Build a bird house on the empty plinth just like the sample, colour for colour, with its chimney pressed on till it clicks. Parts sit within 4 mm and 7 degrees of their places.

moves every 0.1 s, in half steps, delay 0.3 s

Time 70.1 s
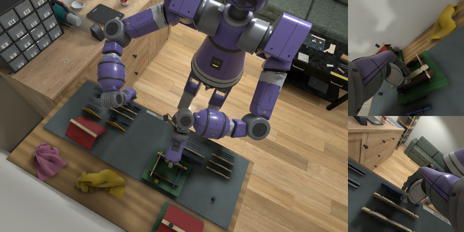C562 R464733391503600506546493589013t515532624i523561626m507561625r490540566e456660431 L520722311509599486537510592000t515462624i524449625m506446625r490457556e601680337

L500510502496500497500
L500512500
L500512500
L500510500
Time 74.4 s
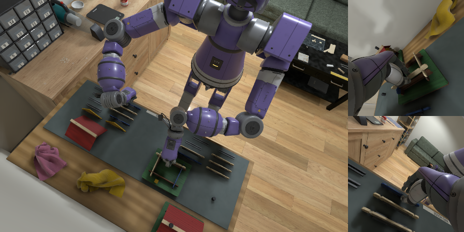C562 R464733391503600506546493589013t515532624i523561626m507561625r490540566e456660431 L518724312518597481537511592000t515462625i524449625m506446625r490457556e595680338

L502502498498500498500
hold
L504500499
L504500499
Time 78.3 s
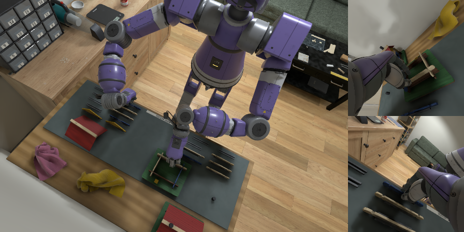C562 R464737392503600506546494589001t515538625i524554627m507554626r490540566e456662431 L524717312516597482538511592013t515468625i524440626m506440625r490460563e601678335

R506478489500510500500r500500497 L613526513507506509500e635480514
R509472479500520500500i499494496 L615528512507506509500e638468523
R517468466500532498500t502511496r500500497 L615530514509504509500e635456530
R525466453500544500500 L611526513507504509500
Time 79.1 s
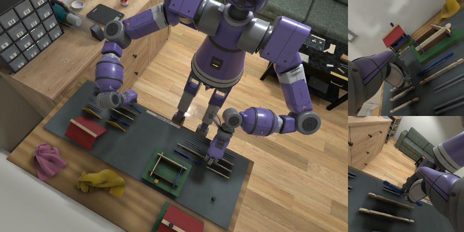C562 R467730385504600505565494576000t515539624i524553625m506554625r490540559e456660429 L567725317502599490543508590014t515468625i524439626m506439625r490459566e653670342

R533476432498564500500 L524524503
R534478430498564500500 L510518501502500500500
R534482430500564500500r500501499e500500500
R536482430500566498500e498500502
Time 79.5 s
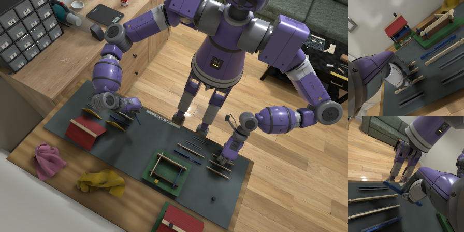C562 R474724371506600503592493540000t515539624i524553625m506554625r490541557e457662426 L582731319497600493545508589014t515468625i524439626m506439625r490459566e666660348

R533484432498564500500e499502504
R533484432498564500500 L500500500
R536486430498566500500
R536490430498566500500
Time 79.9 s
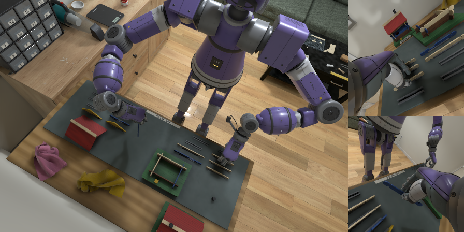C562 R482719355507600501600493493000t515539624i524553625m506554625r490543556e458662425 L583733319497600494545507589014t515468625i524439626m506439625r490459566e667660348

R536490430498564500500
R536492430498564500500
R536494430498566502500
R536494430498564502500
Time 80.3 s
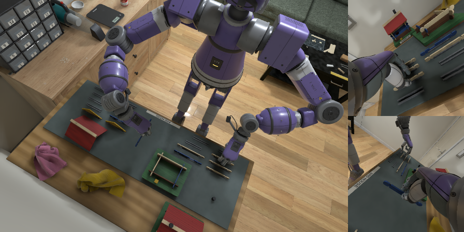C562 R488717343507600498588493454000t515539624i524553625m506554625r490543556e458663424 L583733319497600494545507589014t515468625i524439626m506439625r490459566e667660348

R538496430498564502500
R538498430498564502500
R536500430498564502500
R534500428498566502500
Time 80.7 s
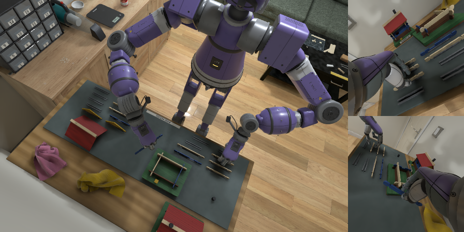C562 R496715326505600495553493415000t515539624i524553625m506554625r490543556e461666419 L583733319497600494545507589014t515468625i524439626m506439625r490459566e667660348

R536502428500566502500
R536504428500566502500
R533510436500560502500e579516426
R528514443499552504500
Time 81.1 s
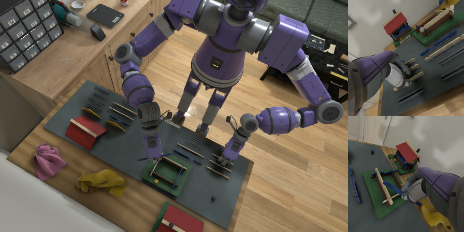C562 R503714311502600493509493401000t515539624i524553625m506554625r490543556e470672407 L583733319497600494545507589014t515468625i524439626m506439625r490459566e667660348

R522518457499540504500
R516522470499528504500i498493498m500495497
R508520485500516502500
R503516494500506502500
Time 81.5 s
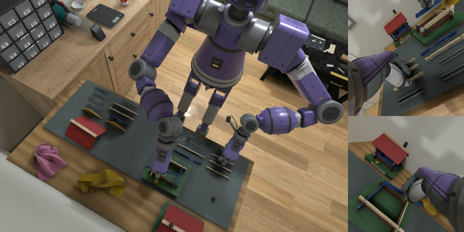C562 R510716299500600494470494405000t515539624i524553625m506554625r490543556e486676392 L583733319497600494545507589014t515468625i524439626m506439625r490459566e667660348

hold
hold
hold
hold
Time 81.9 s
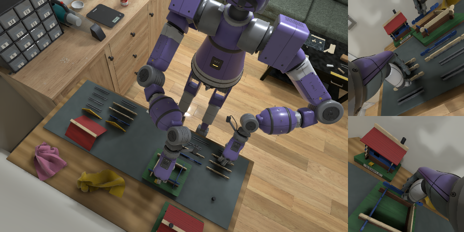C562 R512720293498600494454494412000t515539624i524553626m507554624r490543556e494677387 L583733319497600494545507589014t515468625i524439626m506439625r490459566e667660348

hold
R498502500500502502500
R498504500501506504500
R500506498503508504500
R502508498
R502510500502502502500
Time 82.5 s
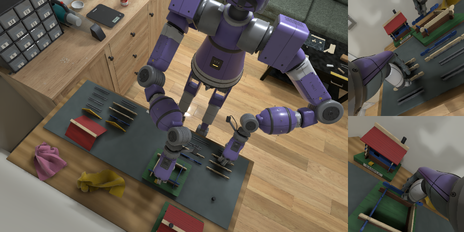C562 R512720293497600494453493412000t515539624i524553626m507554624r490543556e494677387 L583733319497600494545507589014t515468625i524439626m506439625r490459566e667660348

R500512500
R500510500
R500510500
R500510500
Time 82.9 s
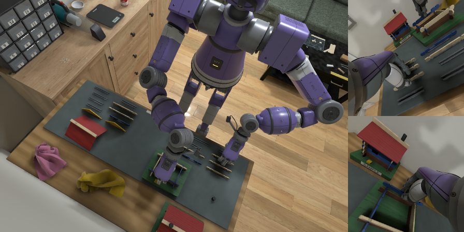C562 R512722293494600496450493414000t515539624i524553626m507554624r490543556e496677386 L583733319497600494545507589014t515468625i524439626m506439625r490459566e667660348

R500508500
R500506500
hold
hold
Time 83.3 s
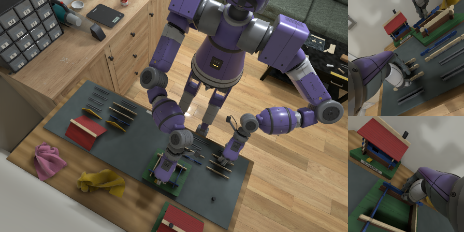C562 R512724293494600496450493414000t515539624i524553626m507554624r490543556e497678386 L583733319497600494545507589014t515468625i524439626m506439625r490459566e667660348

hold
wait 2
R500500500t501506498i499496498m499498499 L498504500
Rt500499500i500499500m500499500 L498508500
R500498500i500501500m500501500 L500512500
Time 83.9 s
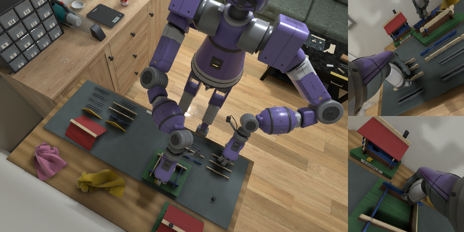C562 R512725293494600496450493414000t515539624i524553626m507554624r490543556e497678386 L583733319497600494545507589014t515468625i524439626m506439625r490459566e667660348

R500496500t500499500i500502500m500502500 L500516498t500495500i500503500m500503500
R500494500t500498500i500503500m500503500 L500514498t500493500i500506500m500505500
R500488500t500497500i500503500m500503500 L500510500t500493500m500505500
R497480504t500494500i500509500m500506500r500499504 Lt500494500i500506500m500505500
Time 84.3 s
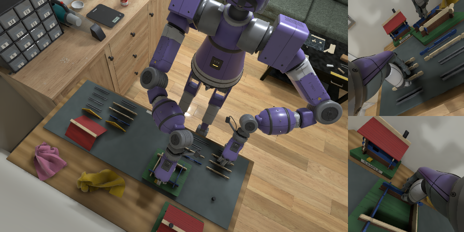C562 R512725293494600496450493414002t515537624i524554626m507555625r490543556e497678386 L583735319497600494545507589013t515468625i524439626m506439625r490459566e666661348

R490472511t500498500i499504500m500503500r500498506 Lt500498500i500506500m500505500
R478470527498500502500i499503500r500497507 Lt501495498i499502499m500501499
R466474544m500500501r500499505e449504537 Lt501490497i498504498m500502498r500500499
R449486564498498500500r500500504e435508560 Lt502484494i498505497m500504497r500500497
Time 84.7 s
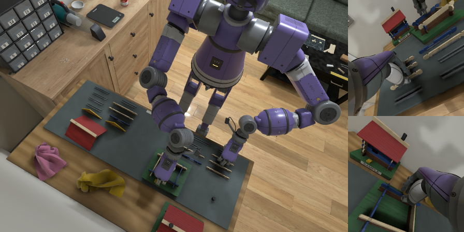C562 R512722293494600496450493414010t514534624i524558626m507559625r490543557e496678386 L583737319497600494545507589002t515461625i524444626m506444626r490459566e666662349

R437494578496498499500e429510579 Lt502484494i499507497m500506497
R430502587496498501500e429508595 L498494500r500500497
R427508593496498501500e432502602 L496488499500502500500t502486495m499506497r500500497
R425508593496498501500e435494606 L486476496498508500500i498507497
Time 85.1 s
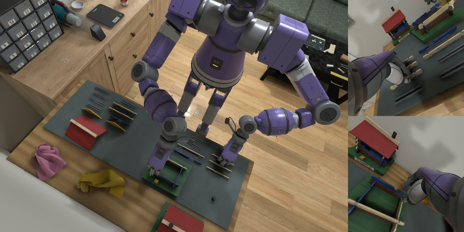C562 R504717304493600493451491413012t514533624i523561626m507561626r490540565e487678394 L583737319497600494545507589000t515460625i524445626m507445625r490459564e666662349

R427506591e441484605 L472468496500516500500r500500497
R425508593498498502500e445474610 L452458496500528500500
R427506589496498501500e453464611 L432450493500540500500r500499497
R427508591496498499500e459454609 L415450490500550500500
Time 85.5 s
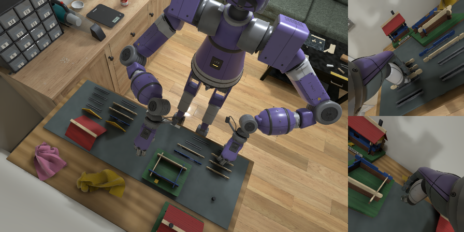C562 R488718323492599489452487413012t514533624i523561626m507561626r490541566e472679415 L581734319497600493549507587000t515460624i524446626m506445625r490459560e666661348

R425506593496500501500e461440610 L403450487500556500500
R427508591496500501500 L399458488502558500500r500499499
R425506591496498501500 L395460488502560502500e427488442
R430510587496498499500 L397468488500560502500
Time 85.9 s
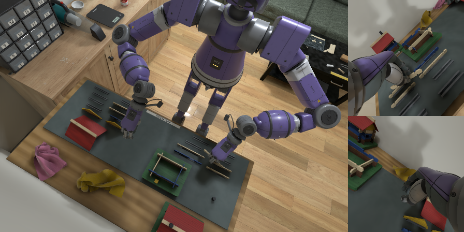C562 R473719342492599486454484413012t514533624i523561626m507561626r490541566e462672438 L566724317495600495573507568000t515459624i524445625m506445625r490458557e661660342

R434518582496498499500 L397472486500560500500
R449530564 L397480488500560500500
R462542545498500502500 L399484488500560500500
R478548527 L397490486500560502500
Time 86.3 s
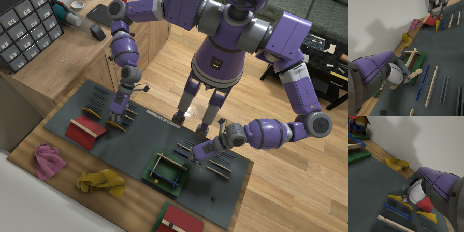C562 R458721361491598483454481413012t514533624i523561626m507561626r490541566e456656459 L544716315493600498595507531000t515459624i524445625m506445625r490457556e646658330

R490546513 L397494486500560502500
R497536504 L403502489500556502500
R498522500 L414512492500550500500
R500510500 L438518494500536500500
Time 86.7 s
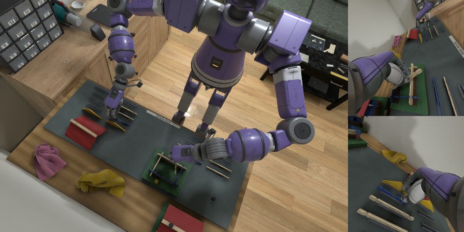C562 R451729369490598481455479413012t514533624i523561626m507561626r490541566e457650465 L522713312493600501599507489000t515459624i524446625m506445625r490457556e624656322

L458520494500524502500
L480520495500512502500
L494516499498504500500
L500508500
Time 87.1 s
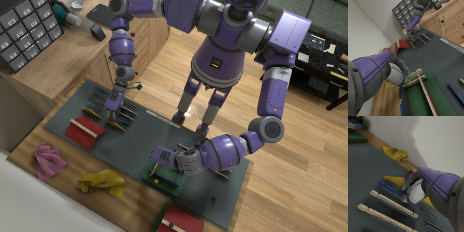C562 R450734370490598481455479413012t514533624i523561626m507561626r490541566e458654465 L506716311494600504590507458000t515459624i524446625m506445625r490457556e598658323

L500504500
hold
hold
hold
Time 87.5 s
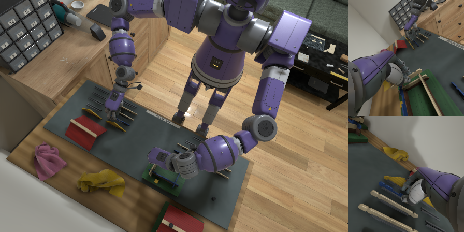C562 R451734370490598481455479413012t514533624i523561626m507561626r490541566e458654465 L504718310494600504589507455000t515459624i524446625m506445625r490457556e593659325

L502502500500500502500
L504502501499500504500
L508504501499498506500
L508506501499498508500
L506510499501498506500
L502510500501500504500
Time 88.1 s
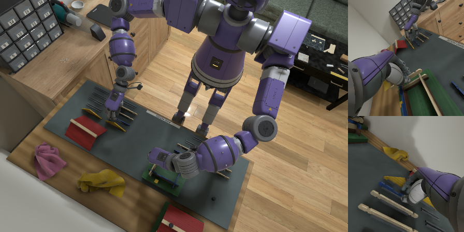C562 R451734370490598481455479413012t514533624i523561626m507561626r490541566e458654465 L505719310492600503589508455000t515459624i524446625m506445625r490457556e594660325

L500512500
L500512502
L500510502
L500508500
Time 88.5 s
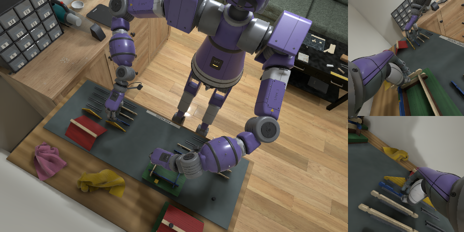C562 R451734370490598481455479413012t514533624i523561626m507561626r490541566e458654465 L506720310488599503589512456000t515459624i524446625m506445625r490457556e597662325

L500504500
L500504500
hold
hold
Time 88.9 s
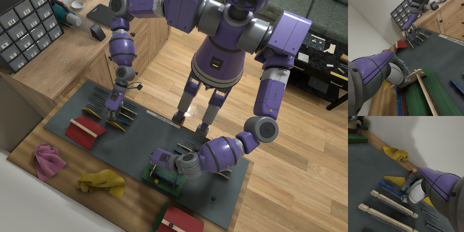C562 R451734370490598481455479413012t514533624i523561626m507561626r490541566e458654465 L506722311488599503589512456000t515459624i524446625m506445625r490457556e596663326

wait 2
R500502498 L500502500t500493498i499504499m500503499
R498508498500498500500 L500500500t500499500i500500501m500501500
R498514498 Lt500501500i500499500m500499500
R498516498t501502501i500497500m500496500 L500500500t500501500i500498500m500498500
R498514498t501504501i500494500m500494500 L500494500t500502499i500498499m500498499
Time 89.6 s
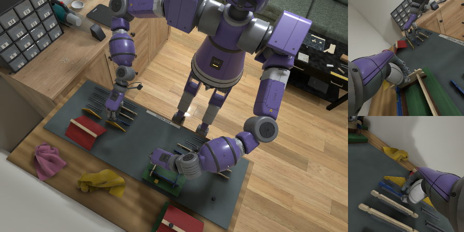C562 R451734370490598481455479413012t514533624i523561626m507561626r490541566e458654465 L505722311488599503589513456000t515460624i524445625m506445625r490457556e596663326

R498510498t500505500m500494500 L500488500t500502500i500497500m500497500
Rt500506500i500494500m500494500 L502476498502498498500t500508500i500493500m500493500r500501503
Rt500506500i500494500m500495500 L504466499506494499500t501503500i500498500m500498500r500502506
R500500500t500503499i500498499m499498499 L508458497514486498500t501504500i500497500m500498500r500502506
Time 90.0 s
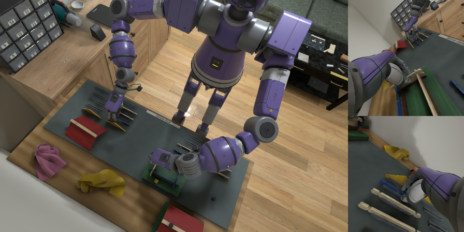C562 R450737369490598481456479413008t515535625i524558626m507557626r490541566e458657464 L505722311488599503589512456004t514462625i524443626m506443625r490457556e597663326

Rt501508497i499497498m499496497r500500499 L513460496523480495500r500501505e516480488
Rt501513494i499496497m499494496r500500497 L517462490531472492500t500502500r500500504
R500500500t502514495i499495498 L522466489540464489500
R502496500t502514495i499494498m500493497r500500497 L524472489546460490500
